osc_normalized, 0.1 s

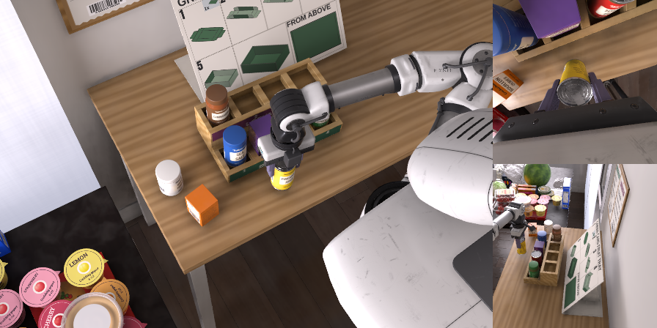R 535 12 912, 0 0 -100, -23 -97 0, 51. Base. Camera 71 437 2067, 39 -27 -88, -57 -82 0

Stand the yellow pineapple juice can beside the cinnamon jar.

[0.000, 0.001, 0.087, 0.000, 0.000, 0.000, 0.16, 0.000, 0.000, 0.000]
